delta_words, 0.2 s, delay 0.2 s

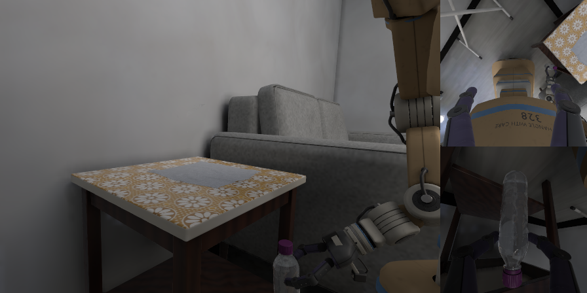R 166 332 494, -81 57 15, -18 1 -98, 45, tips 0 -31 146, 0 30 146. L 92 -268 116, 0 100 0, -9 0 100, 126, tips 0 75 146, 0 -74 147. Camera 650, 0 11 99, 100 -3 0

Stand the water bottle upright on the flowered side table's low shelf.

R left 53 down 8 away 36 cw 3 close 15t500510498i500485496 L right 0
